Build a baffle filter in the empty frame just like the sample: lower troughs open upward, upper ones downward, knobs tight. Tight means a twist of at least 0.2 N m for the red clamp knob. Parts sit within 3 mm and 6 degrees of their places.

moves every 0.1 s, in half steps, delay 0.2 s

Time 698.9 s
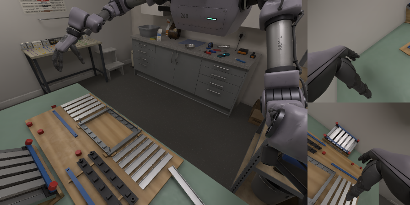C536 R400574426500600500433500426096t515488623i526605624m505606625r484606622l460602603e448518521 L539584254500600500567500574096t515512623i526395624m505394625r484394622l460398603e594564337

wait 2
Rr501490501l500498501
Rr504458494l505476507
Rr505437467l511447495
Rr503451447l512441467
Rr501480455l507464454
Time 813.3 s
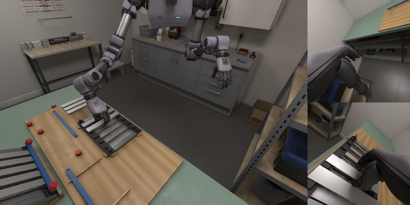C536 R432644405499600499575501434035t514520624i523570625m505570626r488542558l472539553e436579494 L596605447500600500494500600096t515512623i526395624m505394625r484394622l460398603e576596538

R434484560502500498500m500501499r500499505l500499505
R423496571r500499505l500499504
R419500573500502498500l500499503
R423500571r500500502l500500502
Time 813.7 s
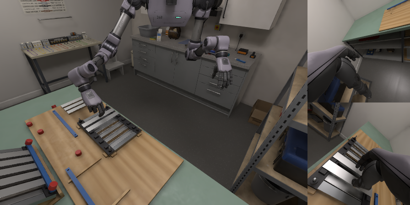C536 R420637416499600500575501434034t515522624i523571625m505571625r489541563l473538557e420576508 L596605447500600500494500600096t515512623i526395624m505394625r484394622l460398603e576596538

R423500571r500500501
R419500573r500500501
R421502571502500498500
R427506567
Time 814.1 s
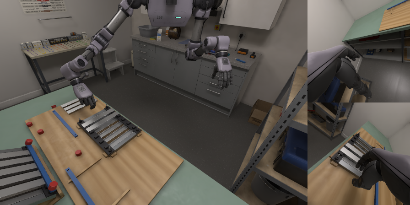C536 R403637431499600500574500433034t515522624i523571625m505571625r489540565l473538559e406565521 L596605447500600500494500600096t515512623i526395624m505394625r484394622l460398603e576596538

R434512560
R454524542
R478536520
R496534504
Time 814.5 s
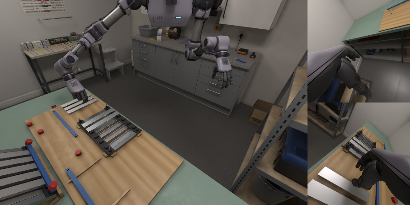C536 R388639445500600500574500433034t515522624i523571625m505571625r489540566l473538559e399558525 L596605447500600500494500600096t515512623i526395624m505394625r484394622l460398603e576596538

R502520500
hold
hold
hold
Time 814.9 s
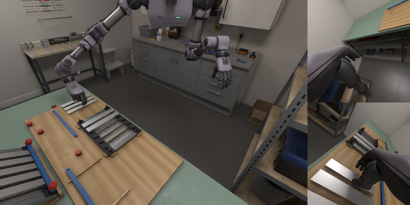C536 R386645446500600500574500433034t515522624i523571625m505571625r489540566l473538559e402561523 L596605447500600500494500600096t515512623i526395624m505394625r484394622l460398603e576596538

R498514498
R496526496498500500500
R498528496
R500522500
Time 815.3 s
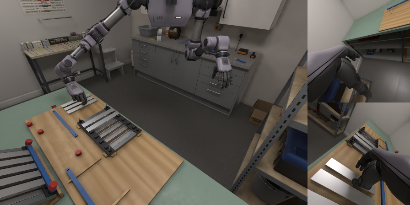C536 R386647446500600500574500433034t515522624i523571625m505571625r489540566l473538559e404563521 L596605447500600500494500600096t515512623i526395624m505394625r484394622l460398603e576596538

R500518500
R500514500
R500508500
hold
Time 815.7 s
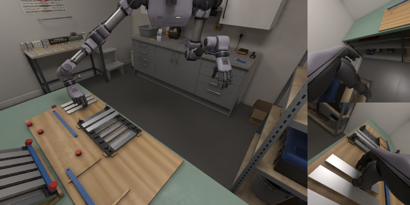C536 R386651446500600500574499433034t515522624i523571625m505571625r489540566l473538559e406565519 L596605447500600500494500600096t515512623i526395624m505394625r484394622l460398603e576596538

hold
Rt500502500i500499500m500499500
Rt500505500i500495500m500496500
Rm500495500
Rt500505500i500495500m500495500
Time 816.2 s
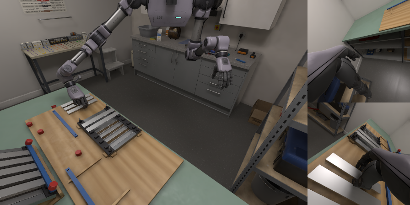C536 R386652446500600500574500433032t515523624i523570625m505571625r489540566l473538559e406566518 L596605447500600500494500600096t515512623i526395624m505394625r484394622l460398603e576596538

Rt501501500i500499500m500499500
Rt501506498i500497499m500499499r500500499l500500499
R500498500t501509498i500496499m500498499r500500497l500500497
R498484500
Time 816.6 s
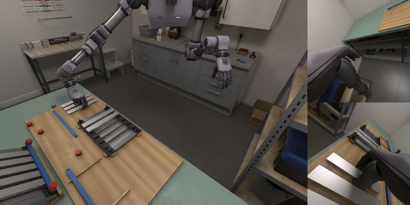C536 R386652446500600500574500433027t515525625i522567626m505568625r489540566l473538559e406566518 L596605447500600500494500600096t515512623i526395624m505394625r484394622l460398603e576596538

R498466500i500495499m500496499r500500497l500500498
R498444500r500500497l500500498
R502428496l500500498
R524436478r500500497l500500498
